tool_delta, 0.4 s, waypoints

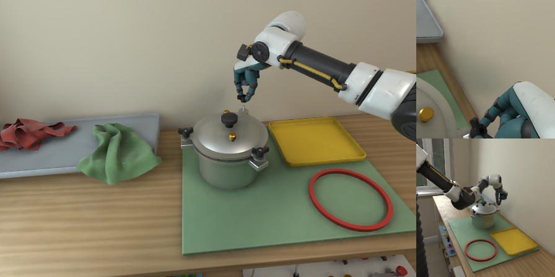R 93 353 644, 0 100 0, -55 0 84, 4, tips 15 34 123, 15 61 125, 7 45 63, -10 43 56, -22 42 51. Base. Camera 1321, -3 62 78, 100 5 0

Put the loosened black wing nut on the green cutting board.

R525356515500500514496t501509497i502488496m500500500r500500500l501499501 B500500500
